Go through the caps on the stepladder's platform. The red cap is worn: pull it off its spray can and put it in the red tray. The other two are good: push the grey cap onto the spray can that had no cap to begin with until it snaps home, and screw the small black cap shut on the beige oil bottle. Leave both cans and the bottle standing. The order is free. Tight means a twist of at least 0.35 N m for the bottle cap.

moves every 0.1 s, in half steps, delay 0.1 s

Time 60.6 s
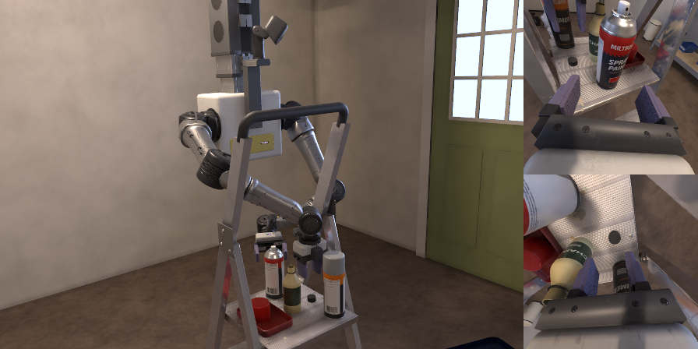C513 R533665573498600503584500554044e466576581 L504660609506526404400500494088e570628692

R505560506496476496500
R502542504498486498500
R502520502498494498500
hold
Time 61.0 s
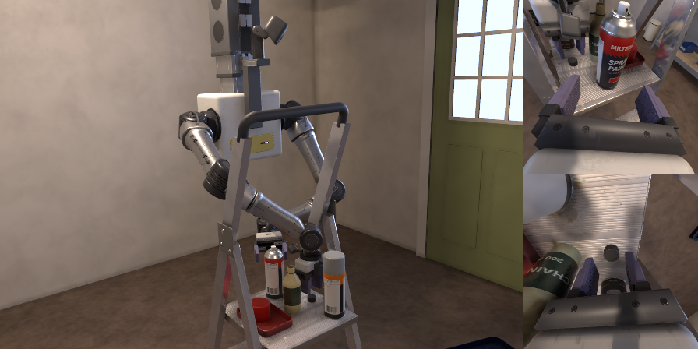C513 R534676574499600501575500566044e468582583 L504660609506526404400500494088e570628692

R500500500
R500500500500500500500
R500502500
R500514500
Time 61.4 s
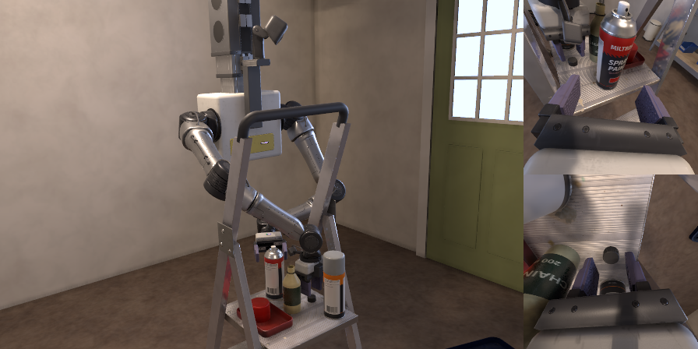C513 R534677574500600500574500567044e468583584 L504660609506526404400500494088e570628692

R500528500
R500534500
R500532500
R500520498
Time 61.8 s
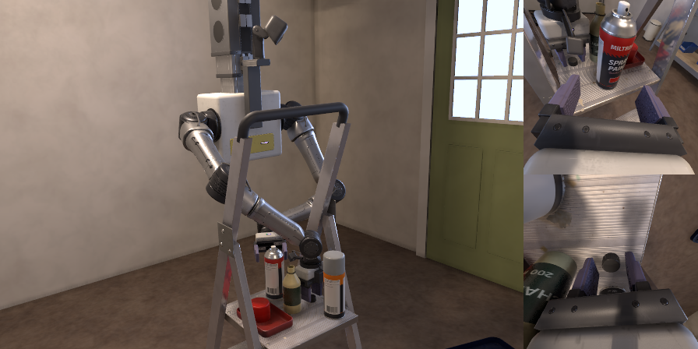C513 R534683574500600500574500567044e470587587 L504660609506526404400500494088e570628692

hold
hold
R502498500500500500460
R500500500500500500460
R500500500500500500460
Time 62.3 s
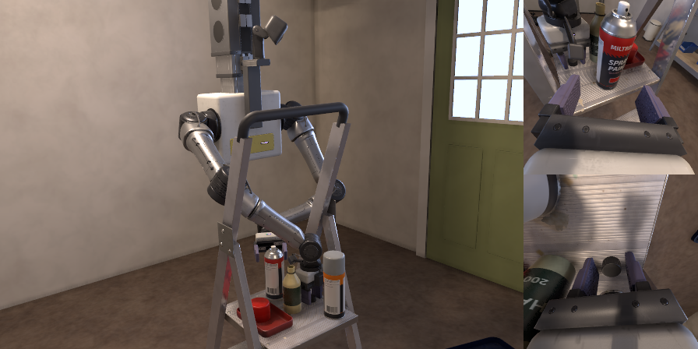C513 R534684574500600500574500567044e470588587 L504660609506526404400500494088e570628692

R500500500500500500461
hold
hold
hold
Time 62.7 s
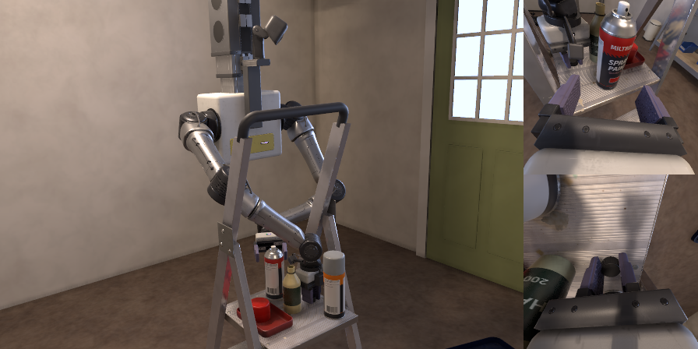C513 R534684574500600500574500567027e470588587 L504660609506526404400500494088e570628692

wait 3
R498474502
R494444503
R486420502
R478408504500498500500
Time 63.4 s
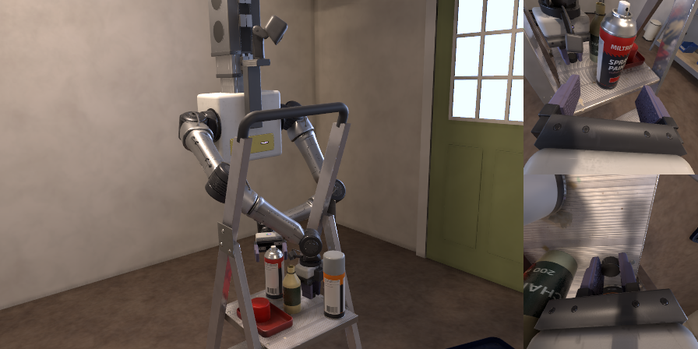C513 R534678575500600500574500567026e468584584 L504660609506526404400500494088e570628692

R482400498
R488396485500498500500e469426471
R493396477500496502500e474430479
R487402473e472438483
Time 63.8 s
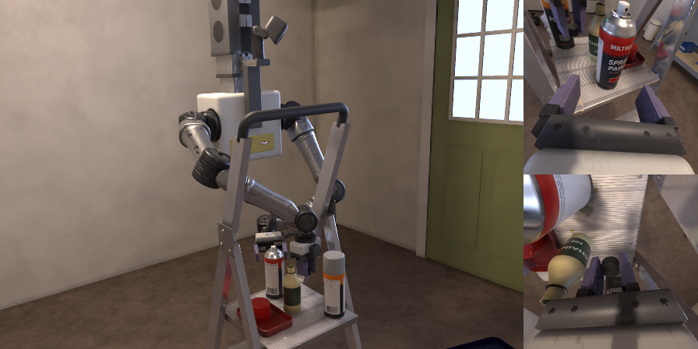C513 R530655573501600499573500568026e459565576 L504660609506526404400500494088e570628692

R466430464502496500500e454454483
R444464452502496500500
R441498454
R454514467500498500500
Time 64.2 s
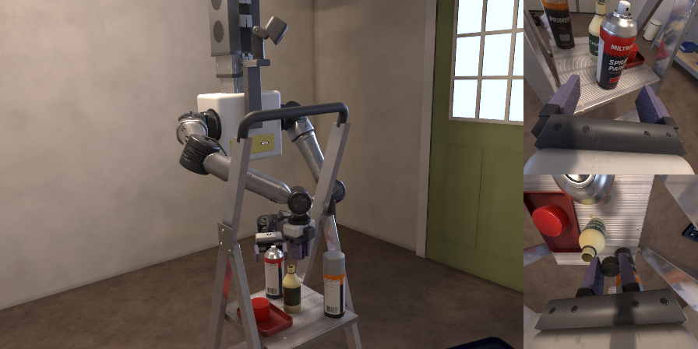C513 R523642566500600500571500570026e451559573 L504661609506526404400500494088e570629692

R474516483
hold
hold
hold
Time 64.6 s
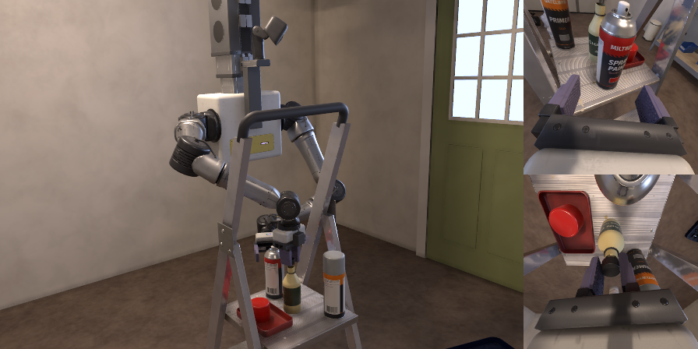C513 R517644562500600500571500571026e445560573 L504660609506526404400500494088e570629692

hold
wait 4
R500502500
R502506500
R502510500
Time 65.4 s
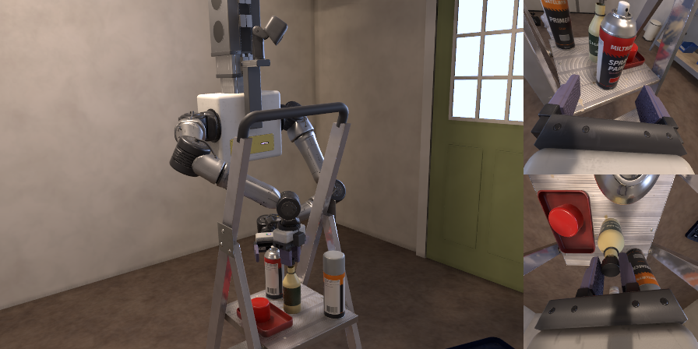C513 R517645561500600500571500571026e445560573 L504660609506526404400500494088e570629692

R502512500
R500512500
R500512500
R500512502
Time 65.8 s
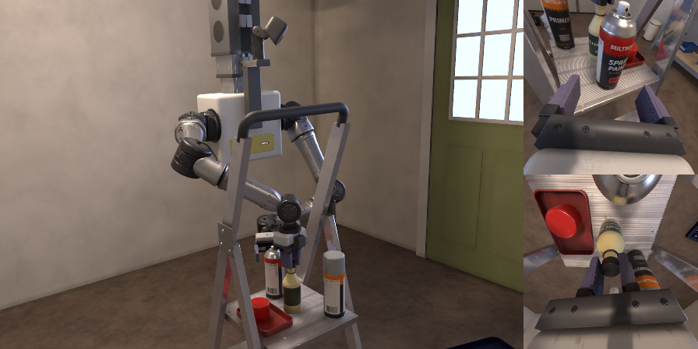C513 R517647561500600500571500571026e446561573 L504660609506526404400500494088e570629692

R500512502
R500512500
R500508500
R500504500
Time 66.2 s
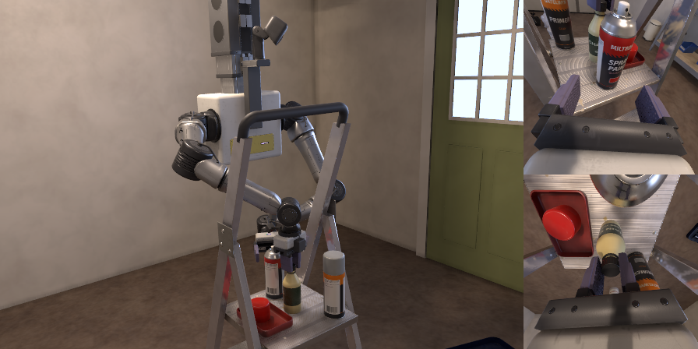C513 R517649562500600500571500571026e447563573 L504660609506526404400500494088e570629692

hold
hold
R500504500500544500500
R500506500500590500500
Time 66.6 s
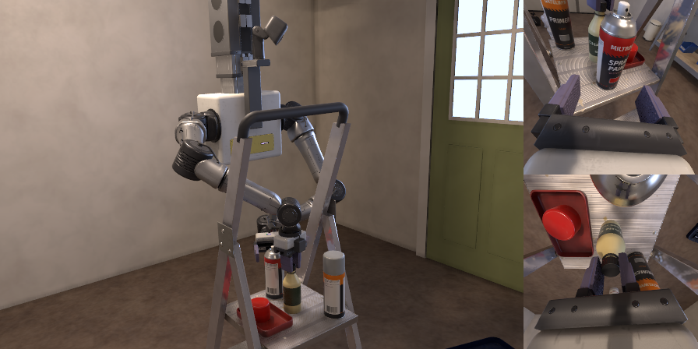C513 R517649561500600500573500568026e447563573 L504660609506525404400500494088e570629692

R500506500500610500500e502500502
R500506500498612500500
R500506500498612500500
R498506500500612500500
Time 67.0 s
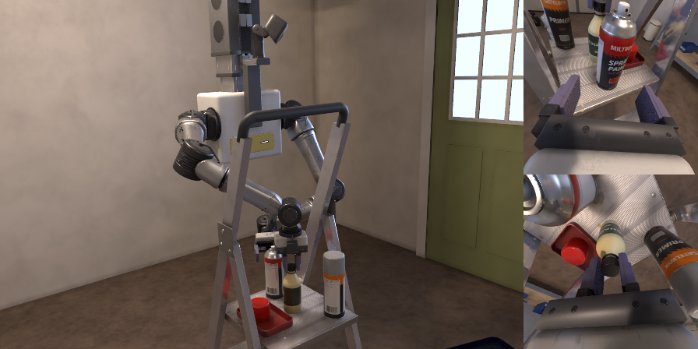C513 R518649561500600500599500485026e448563573 L504660609506525404400500494088e570628692

R498506500500612500500
R500506500500610500500e502502500
R500506500500610500500
R498506500500612500500
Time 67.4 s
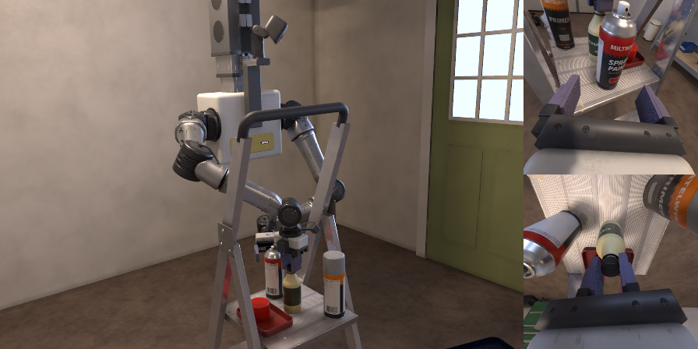C513 R518650561500600500565500424026e447564573 L504660609506526404400500494088e570628692

R498506500500612500500
R498506500500612500500
R498506500500612500500e502502500
R498506500500612500500
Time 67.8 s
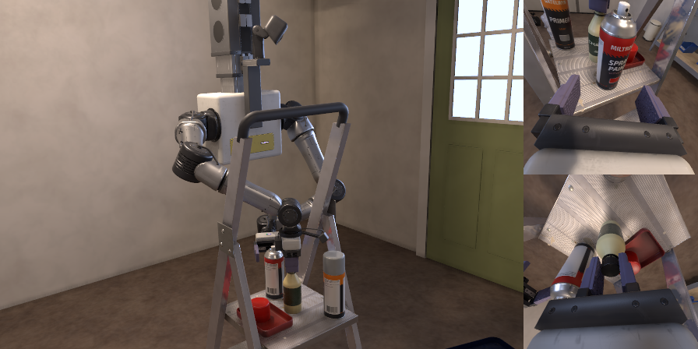C513 R518650561501600500489500401026e447565573 L504660609506525404400500494088e570628692

R498506500500610502500
R496506500500604502500
R496504500500566500500
R496500502500526500500
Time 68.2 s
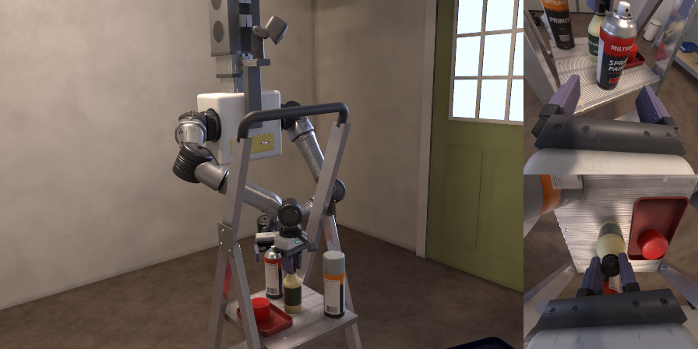C513 R518650561500600500423500436026e447565573 L504660609506526404400500494088e570628692

R498500502
hold
hold
R498476500500498500500 L503480488498502500503
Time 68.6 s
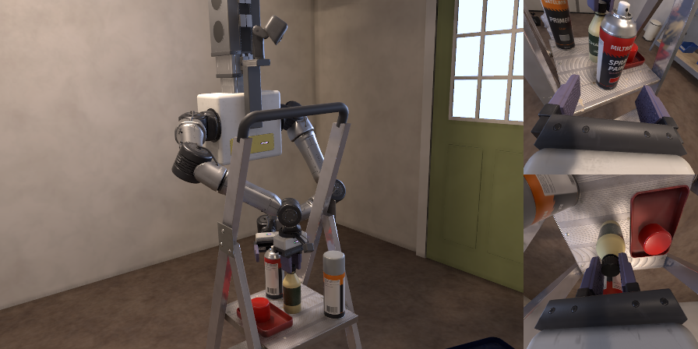C513 R518650561500600500420500440026e446565573 L504660609506526404400500494088e570628692

R498448502500494500500 L509458473494504501497
R496420504500486500500 L514438458492506501500
R491406511502476500500e475442493 L517426452490508499495
R490402515502472500500e471436493 L516420448488508499500
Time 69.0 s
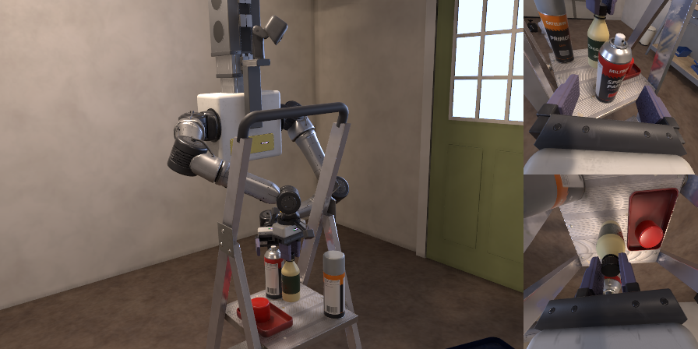C513 R516635563500600500427500432026e442556572 L506648601502520402400500498083e574623687

R490402515500470500500 L516420448488508501500e528462463
R488402515500470500500 L517422450488510501500
R490398515500470500500 L517418450488510499496
R490404515502470502500 L518422448488508499500
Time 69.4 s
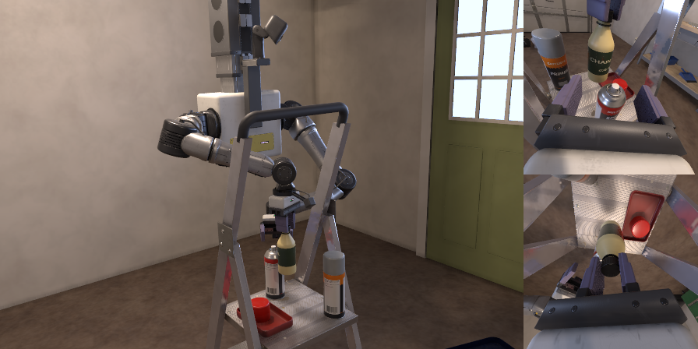C513 R514616566501600500442500419026e437546572 L509633592496513401400499504079e579617681

R490406515500472502500 L517422450488508501500
R491418513500476500500 L514432458490508501500
R493436509500480500500 L511448469494506499500
R494466505 L506472483496502498500
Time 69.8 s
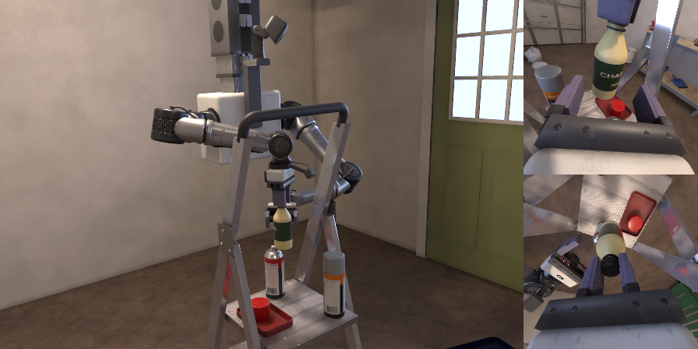C513 R512598569501600500459500409026e432537573 L512618582490505401400500510079e583609675

R500488502 L503490494498500500503
R500500502502500500500
hold
hold
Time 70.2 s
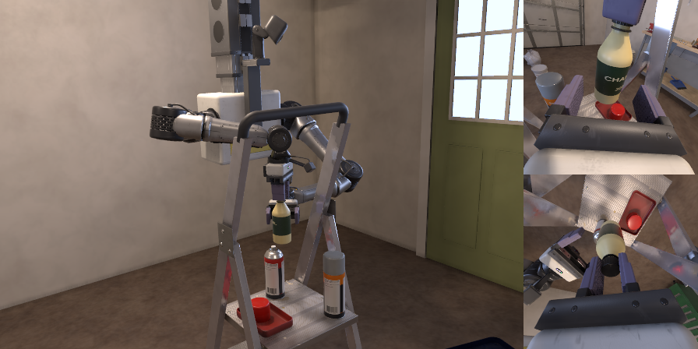C513 R512595570500600501461501408026e431535573 L513615580490504401401500510079e584607674

L500500500500500500495
hold
hold
L499502488500500500505
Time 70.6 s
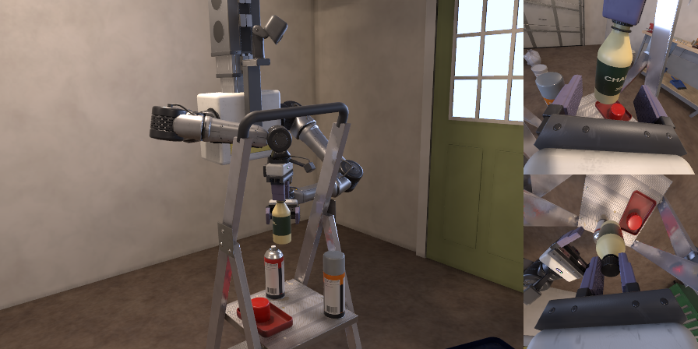C513 R512595569500600501461501408026e431535573 L513615580490504401401500510077e584607674

L497502476
L494500466
L494500460
L495502458
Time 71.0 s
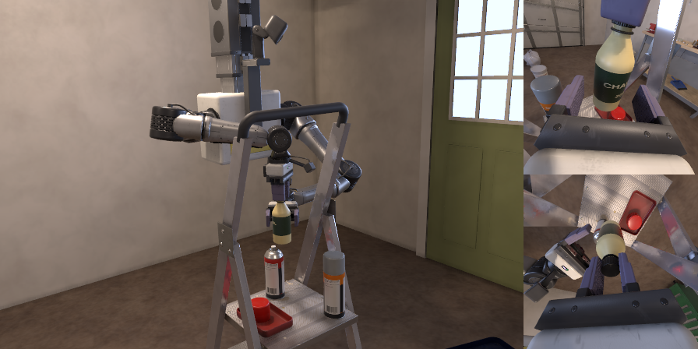C513 R512595569500600501461501408026e431535573 L512616574490504401401500510077e581606670

L495502458
L496502464
L495500472
L498500486
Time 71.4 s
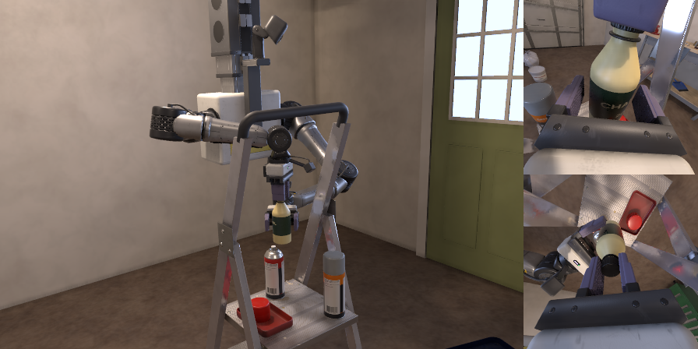C513 R512595569500600501461501408026e431535573 L511616567490504401401500510077e577605667

L500500496
hold
L500500500500502500460
L500500500500502500460
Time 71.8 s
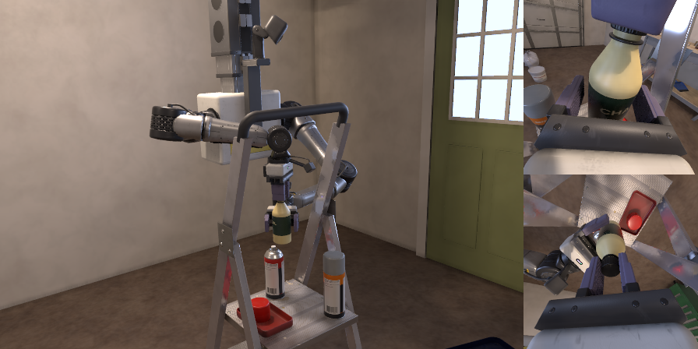C513 R512595569500600501461501408026e431535573 L511616566490504401401500510077e576604666

L500500500500500500460
hold
hold
hold
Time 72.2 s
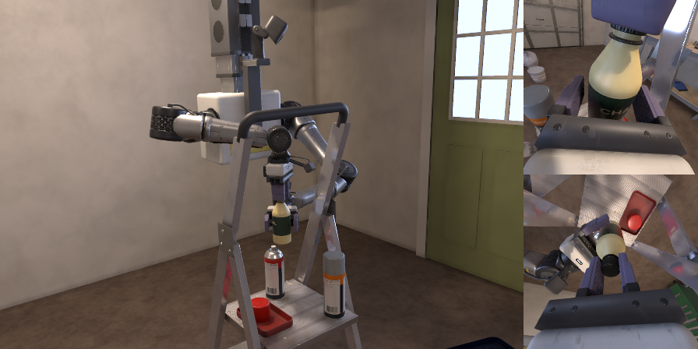C513 R512595569500600501461501408026e431535573 L511616566489504401401500511077e576604666

L500500500500500500460
L500500500500500500460
L500500500500500500460
L500500500500500500490
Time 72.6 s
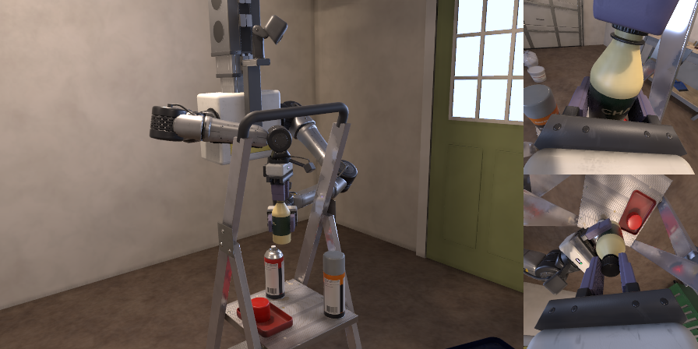C513 R512595569500600501461501408026e431535573 L511616566489504401401500511055e576604666

L500500500500500500490
L500500500500500500490
hold
hold
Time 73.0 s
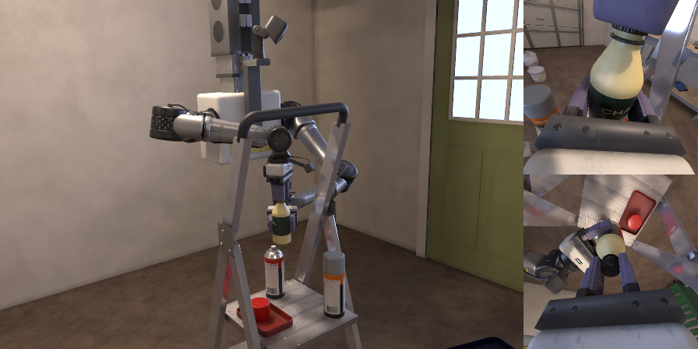C513 R512595569500600501461501408026e431535573 L511616566489504401401500511055e576604666

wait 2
R500498498500538500500
R500498498500576500500
R500498498500590500500
R500500500498590500500
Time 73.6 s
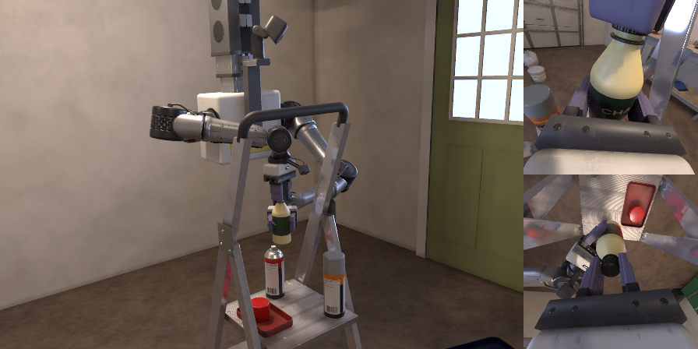C513 R512595569500600501425501433026e431535573 L511616565489504401401500511055e576604666

R500498500498590500500e502490502
R500498498500592500500
R500498498500592500500e502490502
R500498498500588500500
